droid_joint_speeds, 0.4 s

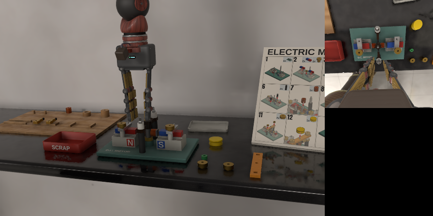R joints 53 24 35 84 0 37 -37, 388 -469 128, 0 0 -100, -28 -96 0, 29. Torso joints 397. Camera -516 -565 376, 97 4 -26, 3 -100 -5

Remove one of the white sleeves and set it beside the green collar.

[0.00, 0.07, 0.03, -0.03, 0.00, -0.08, 0.00, 0.78, 0.000]
